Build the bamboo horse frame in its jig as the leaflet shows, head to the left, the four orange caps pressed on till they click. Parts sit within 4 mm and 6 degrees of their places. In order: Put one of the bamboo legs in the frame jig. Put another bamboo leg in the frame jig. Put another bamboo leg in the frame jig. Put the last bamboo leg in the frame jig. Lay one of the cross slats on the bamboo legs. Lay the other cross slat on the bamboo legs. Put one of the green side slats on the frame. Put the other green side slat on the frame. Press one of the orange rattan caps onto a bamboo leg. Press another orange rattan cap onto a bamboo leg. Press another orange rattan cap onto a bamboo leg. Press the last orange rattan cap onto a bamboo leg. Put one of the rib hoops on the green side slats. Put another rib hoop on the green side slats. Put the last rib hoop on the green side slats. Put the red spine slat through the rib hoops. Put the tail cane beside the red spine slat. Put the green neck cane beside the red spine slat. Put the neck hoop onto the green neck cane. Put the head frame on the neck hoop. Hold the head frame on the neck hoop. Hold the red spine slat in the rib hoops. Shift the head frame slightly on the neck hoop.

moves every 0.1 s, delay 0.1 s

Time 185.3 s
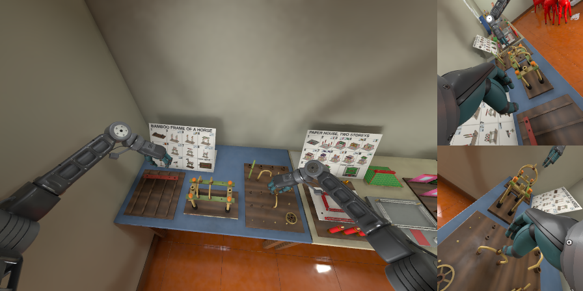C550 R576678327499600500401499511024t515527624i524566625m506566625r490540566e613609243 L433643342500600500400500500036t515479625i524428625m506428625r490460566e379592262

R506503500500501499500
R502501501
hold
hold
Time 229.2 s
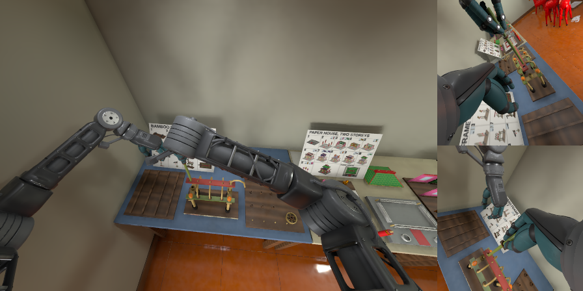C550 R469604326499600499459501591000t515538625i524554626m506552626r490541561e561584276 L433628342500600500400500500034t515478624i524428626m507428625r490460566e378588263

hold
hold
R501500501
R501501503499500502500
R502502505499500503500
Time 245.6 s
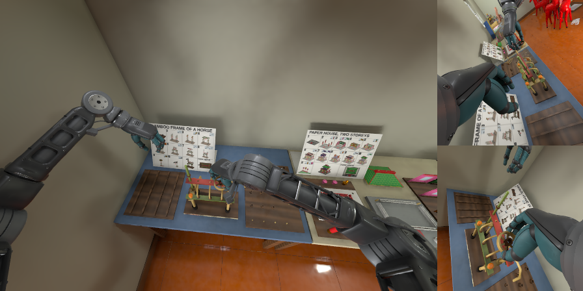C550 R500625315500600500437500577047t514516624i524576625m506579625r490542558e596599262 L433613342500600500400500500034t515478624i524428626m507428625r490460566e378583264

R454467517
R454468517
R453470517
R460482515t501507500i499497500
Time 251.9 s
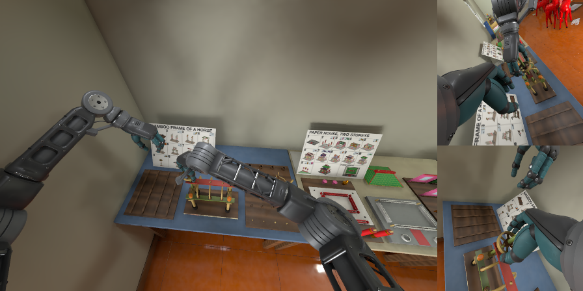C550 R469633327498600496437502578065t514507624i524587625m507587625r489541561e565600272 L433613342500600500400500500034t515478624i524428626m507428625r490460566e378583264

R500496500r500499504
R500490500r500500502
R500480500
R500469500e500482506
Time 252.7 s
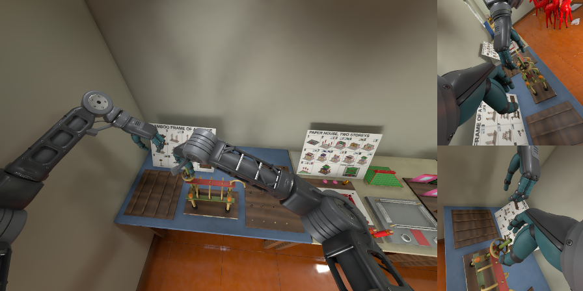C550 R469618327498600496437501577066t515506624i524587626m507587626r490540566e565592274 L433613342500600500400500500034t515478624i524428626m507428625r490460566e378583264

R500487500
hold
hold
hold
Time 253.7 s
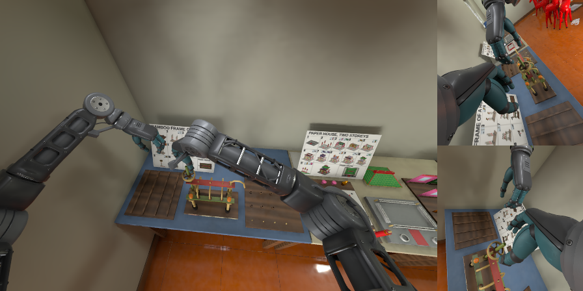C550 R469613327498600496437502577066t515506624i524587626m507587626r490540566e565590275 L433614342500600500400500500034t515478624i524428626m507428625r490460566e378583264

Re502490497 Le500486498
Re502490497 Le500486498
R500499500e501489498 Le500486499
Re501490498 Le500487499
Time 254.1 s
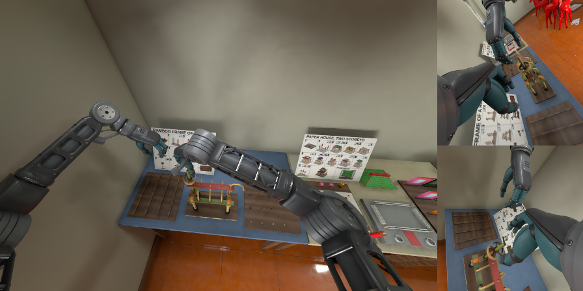C549 R467621327498600496437502578066t515506624i524587626m507587626r490540566e563594273 L431622342500600500400500501034t515478624i524428626m507428625r490460566e375586264

Re501491498 Le500489499
Re500493498 L500499500e501491499
R500500500 Le500493500
L500499500
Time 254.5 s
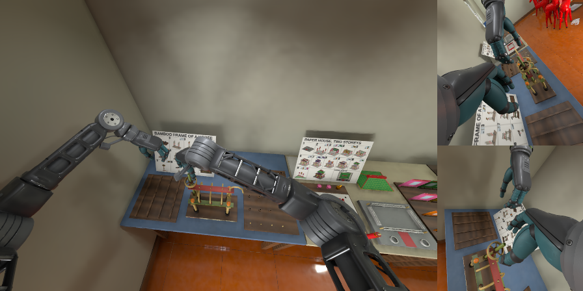C550 R474628330498600496437502577066t515506624i524587626m507587626r490540566e570597276 L437629345500600500400500500034t515478624i524428626m507428625r490460566e383588265

hold
hold
hold
hold
hold
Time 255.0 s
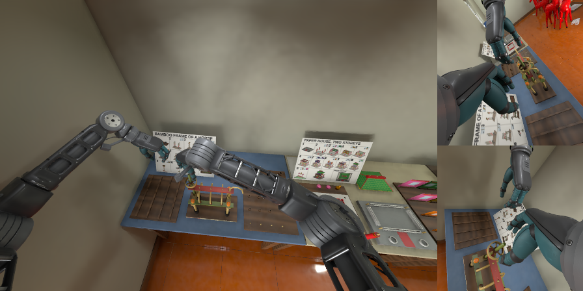C550 R475630328498600496437502578066t515506624i524587626m507587626r490540566e571598272 L439631342500600500400500500034t515478624i524428626m507428625r490460566e383589263

L501500500500501500500
R502500500 L502500500 B500500502
R504500500500501500500 L505500501 B501500504
R506500500 L506500501500501500500 B502500506
R507500500500502500500 L508500502500502500500 B502500508
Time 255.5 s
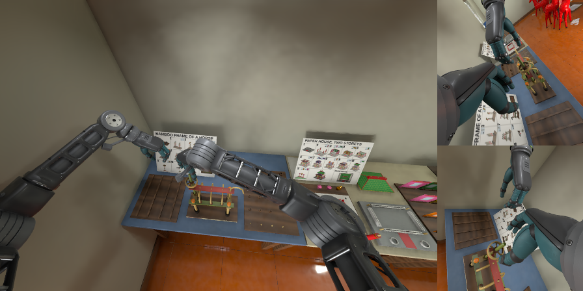C550 R476630327498600496437502578066t515506624i524587626m507587626r490540566e572598272 L440631343500600500400500501034t515478624i524428626m507428625r490460566e384589264

R509499500500502500500 L509500502500502500500 B502500510
R510500499500502500500 L511500502500502500500 B502500511
R512500499500502500500 L513500502500502500500 B503500512
R513500500500503500500 L515499503500503500500 B503500514
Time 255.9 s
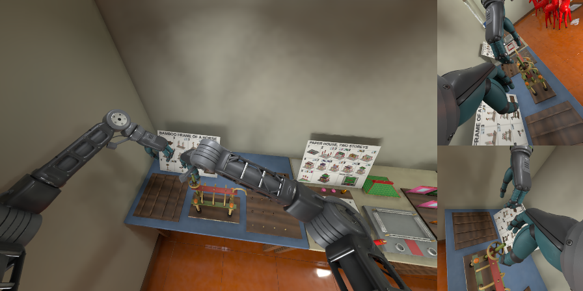C550 R479630327498600496439502579066t515506624i524587626m507587626r490540566e575599272 L443631343500600500400500504034t515478624i524428626m507428625r490460566e386589266

R514500499500503500500 L517500503500503500500 B503499516
R515500498500504500500 L518500503500504500500 B503499517
R518500498499504500500 L520500502500504500500 B504500518
R518500498500504500500 L520500503500504500500 B505500520
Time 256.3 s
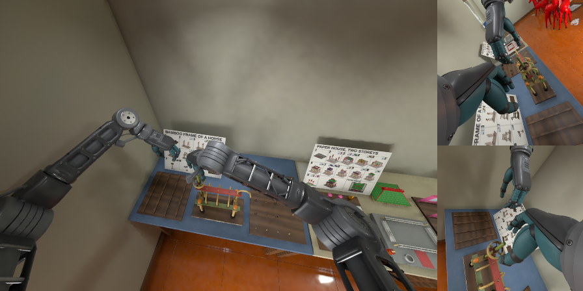C550 R479628327497600496442501582066t515506624i524587626m507587626r490540566e574598272 L444629344500600500400500508034t515478624i524428626m507428625r490460566e385588268

R518500498500504500500 L520499503500504500500 B505500521
R520500497500504500500e517500495 L523500502500504500500 B505500522
R520500497500504500500e518498495 L524500501500505500500 B505499523
R521500497500505500500 L524500502500505500500 B505499524
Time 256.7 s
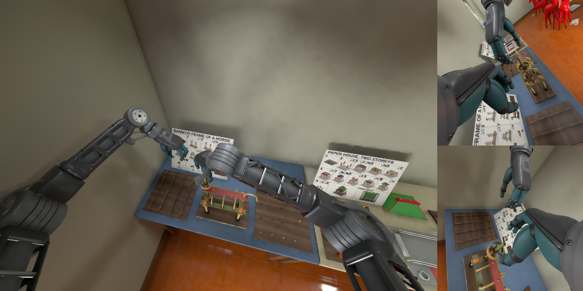C550 R485631324497600496447501585066t515506624i524587626m507587626r490540566e579602268 L451632344500600500401500513034t515478624i524428626m507428625r490460566e389592271

R523500496500505500500 L526500501500505500500 B505499525
R521500495499505500500 L525500501500505500500 B505499525
R522500494499505500500 L526500500500505500500 B506499526
R522500494500505500500 L527500500500505500500 B506499526
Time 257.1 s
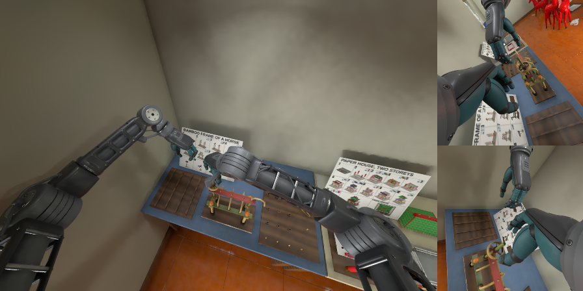C550 R500631320497600496454502589066t515506624i524587626m507587626r490540566e593602262 L467632341500600500402500521034t515478624i524428626m507428625r490460566e402592273

R522500494500505500500 L525499500500505500500 B506499526
R522500493500506500500 L527500499500505500500e518496509 B505499526
R521500493500506500500 L526501498500505500500 B505498526
R521500493500505500500 L526500498500505500500 B506498527
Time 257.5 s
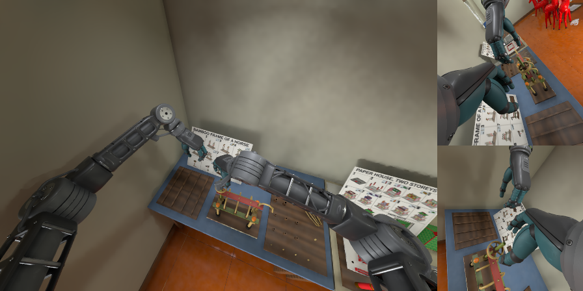C549 R507626325496600497459501591066t515506624i524587626m507587626r490540566e600599267 L476628348500600500403500526034t515478624i524428626m507428625r490460566e409587282

R522500493500505499500 L526500497500505500500 B506499526
R520500493500505500500 L524499498500505500500 B506499526
R519500492500505500500e516497490 L524500497500505500500 B505498525
R520501491499505500500e516496490 L524501496500505500500 B505498525
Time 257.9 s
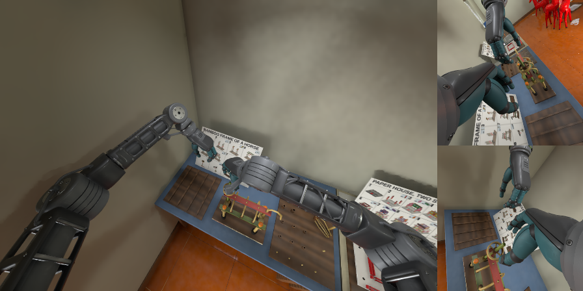C551 R513631317496600497468501595066t515506624i524587626m507587626r490540566e602604255 L485632343500600500407500536034t515478624i524428626m507428625r490460566e413591283

R519499492500505500500 L524500497500505500500 B505498524
R517500492500504500500 L521500497500505500500 B505498523
R516500492500504500500 L521500496500505500500 B504498522
R516500493499504500500 L520500495500504500500 B504498521
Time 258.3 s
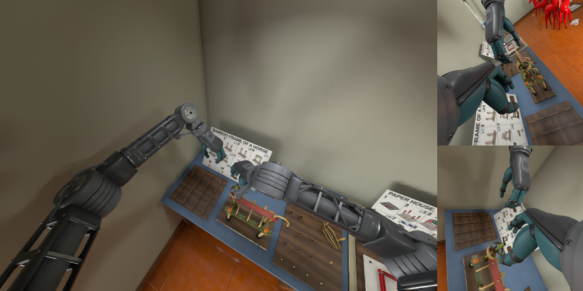C550 R517625314496600497474501597066t515506624i524587626m507587626r490540566e605597252 L490627342500600500409500542034t515478624i524428626m507428625r490460566e417585284

R514500493500504500500 L518499496500504500500 B504498520
R513500493500504500500 L517500496500503500500 B504498519
R513500493500504500500 L516500497500503500500 B503499517
R511500494500503500500 L515501496500503500500 B503499516
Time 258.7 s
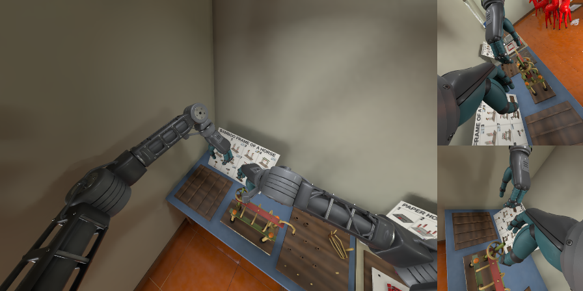C550 R527628311496600498479501598066t515506624i524587626m507587626r490540566e614600248 L502630340500600500411500546034t515478624i524428626m507428625r490460566e428588285

R510500495500503500500 L512500497500503500500 B503498514
R509500495 L512500497500503500500 B502498513
R509500495500502500500 L510500497500502500500 B502499511
R506500496500502500500 L508500497500502500500 B502500509
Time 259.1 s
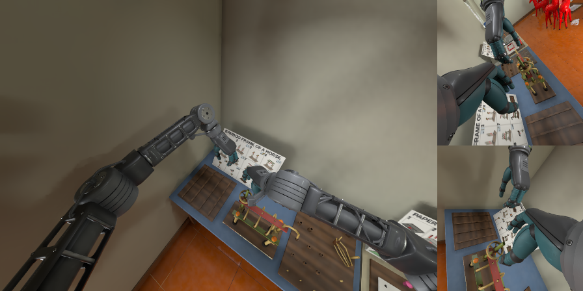C550 R533629308496600498483501599066t515506624i524587626m507587626r490540566e618601245 L509631339500600500413500550034t515478624i524428626m507428625r490460566e434589285

R505500497 L506500498 B502499508
R504500498 L506499499500501500500e504495501 B501499506
R503500498499501500500 L504500498 B501499504
L501500499
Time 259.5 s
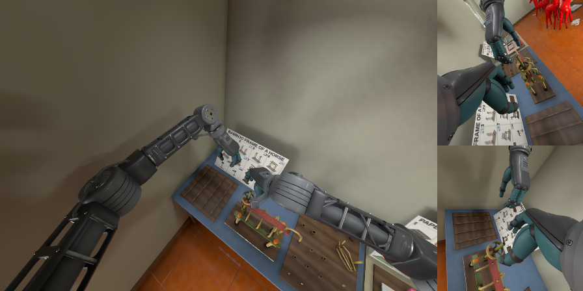C550 R535632309496600498486502599066t515506624i524587626m507587626r490540566e619603245 L512634340500600500415500552034t515478624i524428626m507428625r490460566e436590289

R500500500 L501500500
hold
hold
R500500500
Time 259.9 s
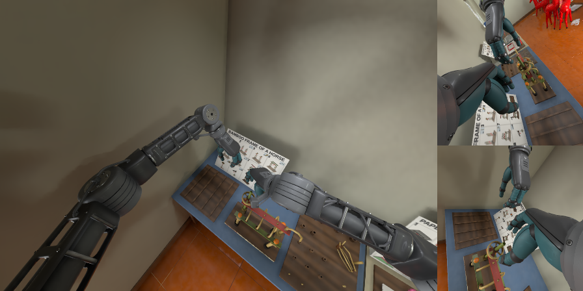C550 R535632309496600497487502599066t515506624i524587626m507587626r490540566e620603244 L512634340500600500415500552034t515478624i524428626m507428625r490460566e436591289

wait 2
R507504498500502500500t500511500i500490500m500489500 L500500500500494500500
R516509496499505499500t500513500i500489500m500488500 L500500500500488500500
R528517493499510498500i500489500m500489500 L500500500500481500500
R537522491499513498500t500501500i499500500m500499500 L500500500500478500500
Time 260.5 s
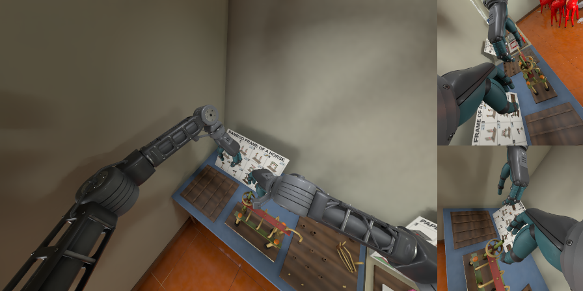C550 R538634308496600497490503599051t515513624i524580626m507580626r490540566e621603242 L512634340500600500411500546034t515478624i524428626m507428625r490460566e434592289

R545526488498515497500t499500500i499500500m500499500r500500499 L500500500500478500500
R548528487498517497500t500499500i500498500m500499500r500500501 L500500499500482500500
R549529487498517497500r500500499 L500500500500488499500
R549530488498517497500m500498500 L500500500500493499500
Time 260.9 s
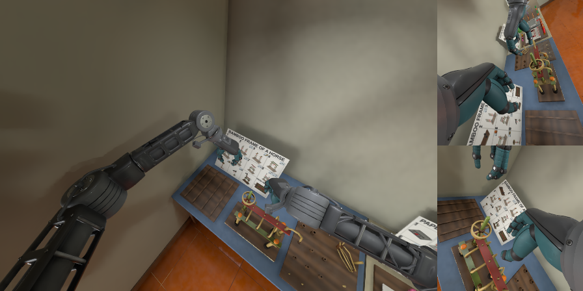C550 R555644304499600495510505599045t515516624i523577626m506576626r490540565e629602230 L513634340500600500402500519034t515478624i524428626m507428625r490460566e425594288

R550529488498517496500t500502500r500500501e515489472 L500501500500497500500
R550529488498518496500r500500501e513489474
R550529487498517497500t500502500e510489476
R550530487498517497500e509489478 L500500500500500500500
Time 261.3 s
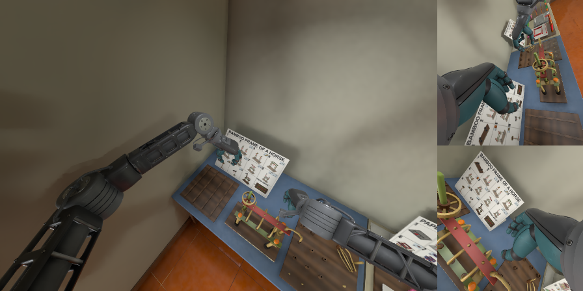C550 R575655298502600493534506594041t515518624i524574626m506574626r490540566e635599218 L513634340500600500401500512034t515478624i524428626m507428625r490460566e423594287

R550529487498517497500t500501500e507491480
R550529488498517497500e505493483
R549529487498517497500e503496486
R549530487498517496500e503495489
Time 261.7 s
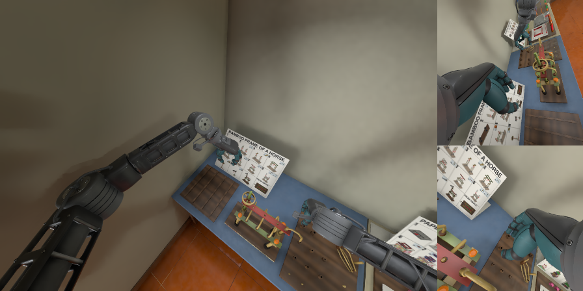C550 R596667293503599489555507583040t515519624i524574626m506574626r490540566e638595210 L513634340500600500401500512034t515478624i524428626m507428625r490460566e423594287

R549529487498517496500
R550529488498517497500
R550530488498517497500
R550529487498517496500 L500500500
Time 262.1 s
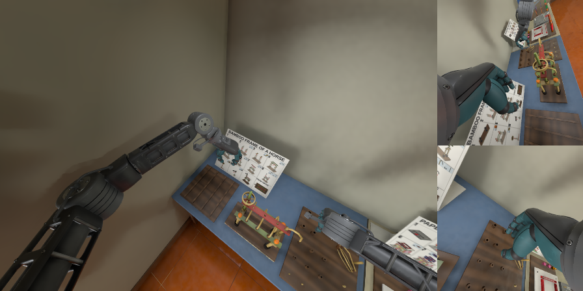C550 R616679287504599485574507567040t515519624i524574626m506574626r490540566e639594206 L513634340500600500401500512034t515478624i524428626m507428625r490460566e423594287

R549529487498517496500
R549529488498517497500
R549530488498517497500
R549529488498517496500
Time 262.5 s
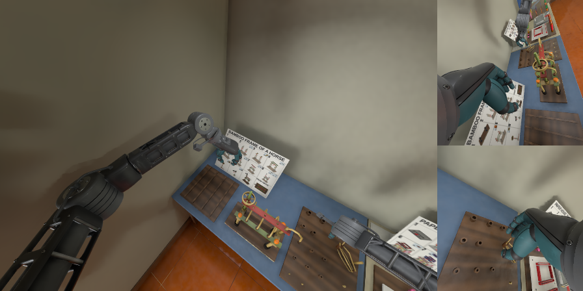C550 R636691281504598481588505547040t515519624i524574626m506574626r490540566e638596205 L512634340500600500401500512034t515478624i524428626m507428625r490460566e423594287

R546531488498517496500
R541532490498516497500
R528532492499510498500
R515529496e493515510
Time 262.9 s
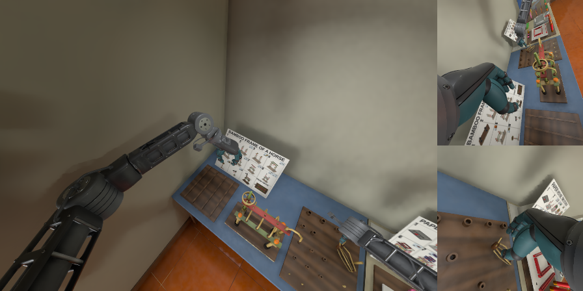C550 R656705276503597477597502523040t515519624i524574626m506574626r490540566e635604209 L513634340500600500401500512034t515478624i524428626m507428625r490460566e423594287

R506521498
R502512501
R501506500
hold
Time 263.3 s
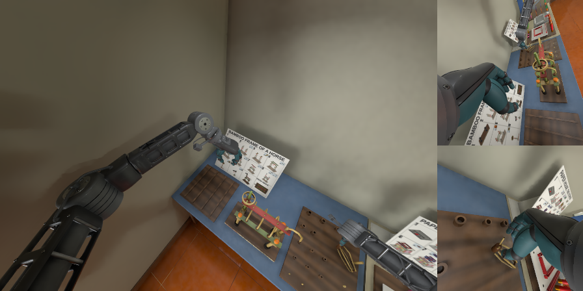C550 R659712275504597477598501522040t515519624i524574626m506574626r490540566e634606211 L513634340500600500401500512034t515478624i524428626m507428625r490460566e423594287

hold
hold
R498510499
R497519498
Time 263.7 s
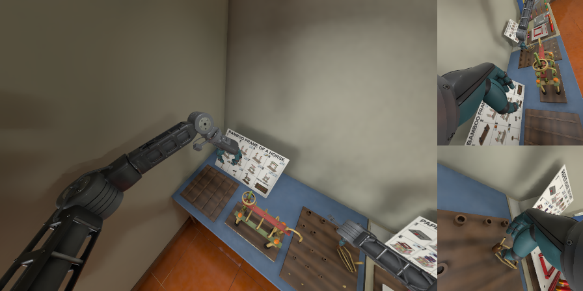C550 R659713275504597477598501522040t515519624i524574626m506574626r490540566e633607211 L513634340500600500401500512034t515478624i524428626m507428625r490460566e423594287

R497527496
R499528495
R501526494
R500520495
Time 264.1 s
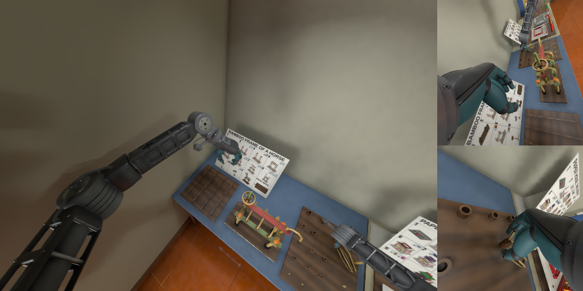C550 R658723274504597477598501522040t515519624i524574626m506574626r490540566e630613213 L513634340500600500401500512034t515478624i524428626m507428625r490460566e423594287

R500511497
hold
hold
Rt500505500i500494500m500494500
R500500500
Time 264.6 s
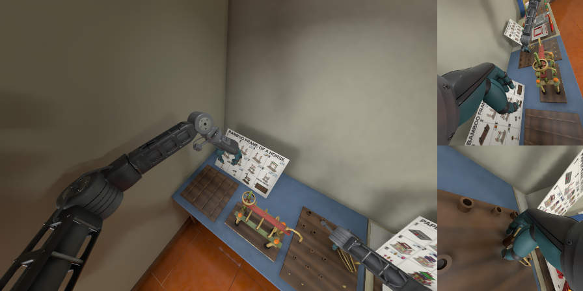C550 R658728272504597477598501522040t515519624i524574626m506574626r490540566e628616214 L513634340500600500401500512034t515478624i524428626m507428625r490460566e423594287

Rt500505500i500494500m500494500
Rt500504500i500494500m500494500
Rt500504500i500494500m500494500
Rt500504500i500494500m500494500
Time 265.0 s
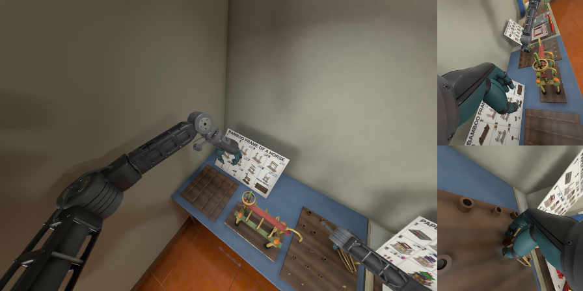C550 R658728272504597477598501522026t515525624i524566626m506566626r490540566e628616214 L513634340500600500401500512034t515478624i524428626m507428625r490460566e423594287

Rt500505500i500493500m500494500
Rt500505500i500493500m500494500
Rt500505500i500493500m500494500
Rt499500500i500493500m500494500
